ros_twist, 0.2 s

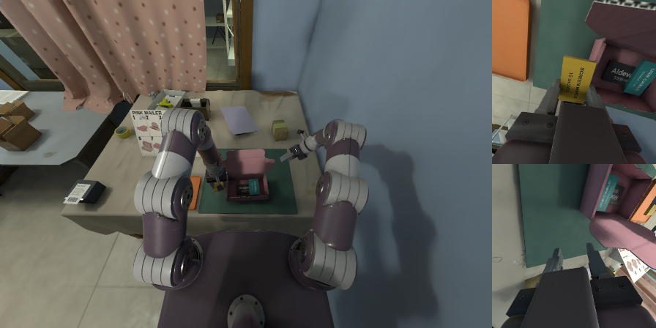R 561 -219 910, 11 53 -84, -43 78 44, 48. L 421 140 867, 0 2 -100, 13 -99 -2, 50. Base. Head 0 54. Camera 17 -1 1624, 58 0 -81, 0 -100 0

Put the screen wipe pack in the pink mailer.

right_twist: {linear: {x: 0.000, y: -0.002, z: 0.000}, angular: {x: 0.00, y: 0.00, z: 0.00}}
right_gripper: {position: 0.048}
left_twist: {linear: {x: 0.053, y: -0.274, z: -0.031}, angular: {x: 0.01, y: 0.00, z: -0.23}}
left_gripper: {position: 0.042}
cmd_vel: {linear: {x: 0.000, y: 0.000}, angular: {z: 0.00}}
head: {pan: 0.00, tilt: 0.00}
